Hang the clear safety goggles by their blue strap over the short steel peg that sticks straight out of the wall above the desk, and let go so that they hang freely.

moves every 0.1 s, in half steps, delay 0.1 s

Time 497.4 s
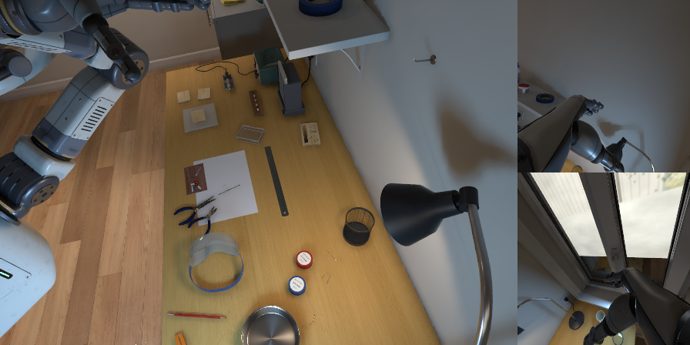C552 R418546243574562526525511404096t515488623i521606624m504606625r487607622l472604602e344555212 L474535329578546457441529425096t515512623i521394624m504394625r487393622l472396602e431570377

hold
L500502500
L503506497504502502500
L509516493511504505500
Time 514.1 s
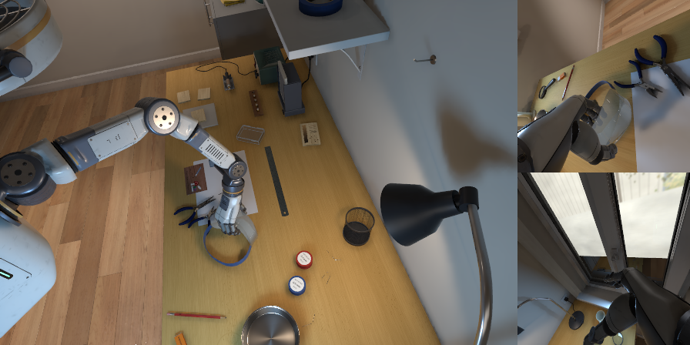C552 R418546243574562526526511404096t515488623i521606624m504606625r487607622l472604602e344556212 L460719377529596506567475570047t515486624i521419626m504430625r487429622l473428609e432610384

Lm500505500l500505500
Lm500503500l500505500
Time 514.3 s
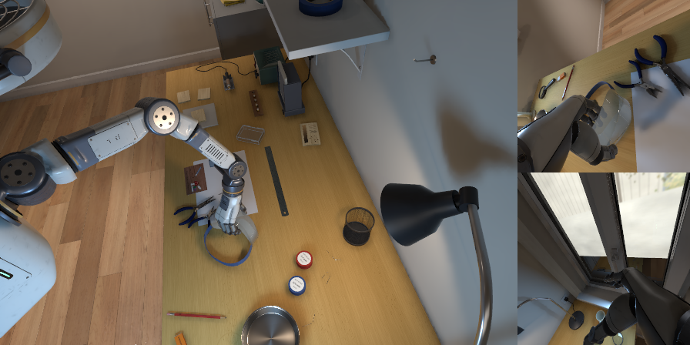C552 R418546243574562526526511404096t515488623i521606624m504606625r487607622l472604602e344556212 L460719377529596506567475570046t515487624i521419626m504432626r487430622l472431609e432610384

Lt501480497i500509499m500504498r500502500l500497500
Lt503463491i500518497m500508497r500504499
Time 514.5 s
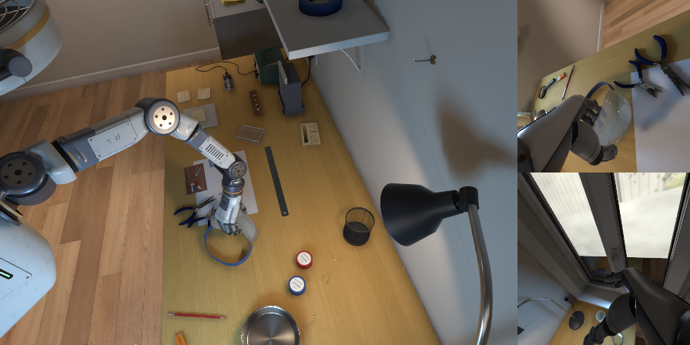C552 R418546243574562526526511404096t515488623i521606624m504606625r487607622l472604602e344556212 L460719377529596506567475570046t515487624i521420626m504433626r487428622l472434609e432610384

Lt504454484i499524495m500512495r500506499
Lm501514494r500506499
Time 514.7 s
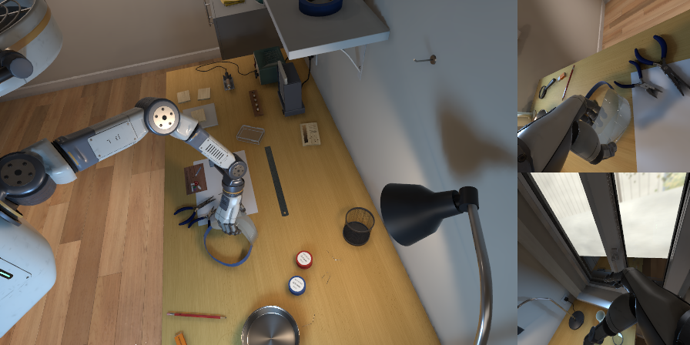C552 R418546243574562526526511404096t515488623i521606624m504606625r487607622l472604602e344556212 L460719377529596506567475570041t516482624i521421625m504432626r487430621l472430609e432610384

Lt502462487i500523495m501515494r500505499l500502500
Lt501469491i501519496m501514495r501504499
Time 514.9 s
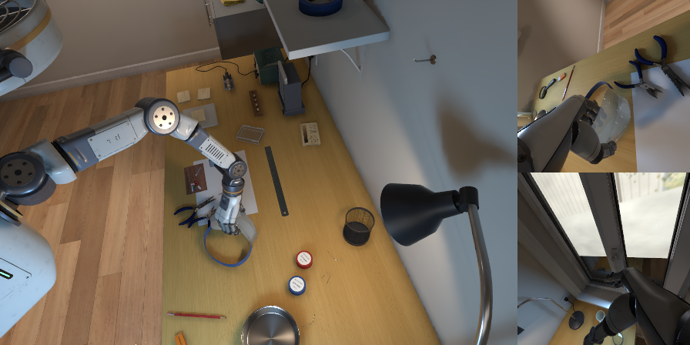C552 R418546243574562526526511404096t515488623i521606624m504606625r487607622l472604602e344556212 L460719377528596506568475570040t516481624i520421625m504432626r487430621l472429609e432610384

L502498501
L502484501t501467490i500520496
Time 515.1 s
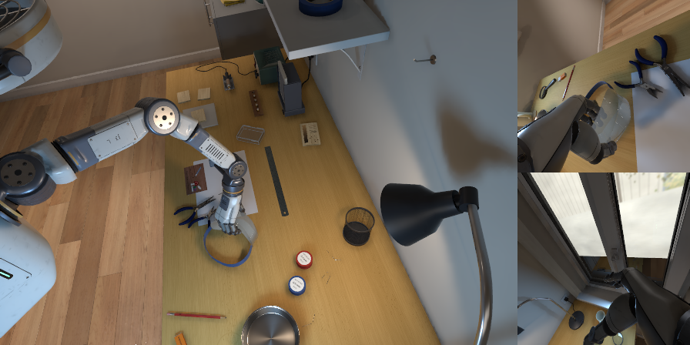C552 R418546243574562526526511404096t515488623i521606624m504606625r487607622l472604602e344556212 L460719377528596506568476570041t516482624i520421625m505432626r488430621l472431609e432610384

L506466501t501462487i500522495m500515494r500505499
L514448502501496498500t500468491i500519497m500514496r500504499l500501500
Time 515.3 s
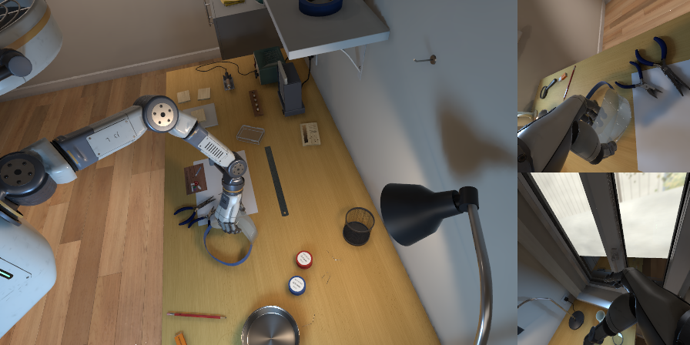C552 R418546243574562526526511404096t515488623i521606624m504606625r487607622l472604602e344556212 L460717377529596506567475570040t516482624i520421625m505432626r488430621l472431609e432609385

L523434503501488498500t501466490i500520496m500514495
L538422503503476497500t501462487i500522495m500515494r500505499
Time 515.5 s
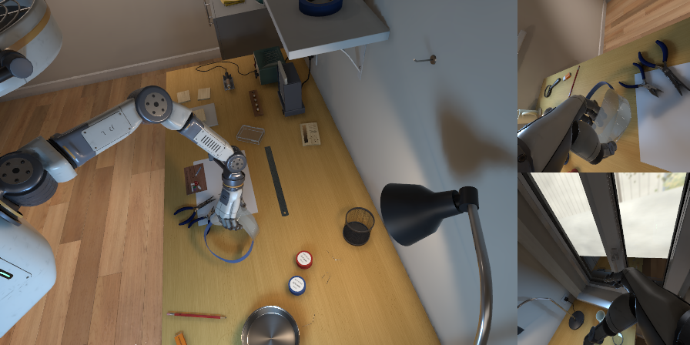C552 R418546243574562526526511404096t515488623i521606624m504606625r487607622l472604602e344556212 L462710378529595507565474571040t516482624i520421625m504432626r488430621l472431609e429605388

L553412503504464495500t502458484i500524494m500517493r500506499l501502500
L561414505506456492500t502456483i500526494
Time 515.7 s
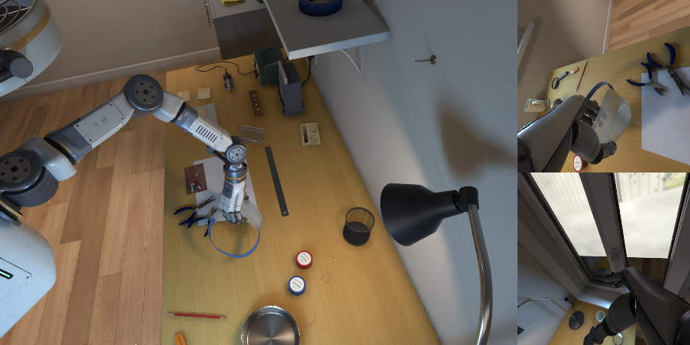C552 R418546243574562526526511404096t515488623i521606624m504606625r487607622l472604602e344556212 L467701378529595512557473578040t516482624i520422625m504432626r488430621l472431609e425601392

L567416505507452490500
L575416504508450486500r500507498l500502500
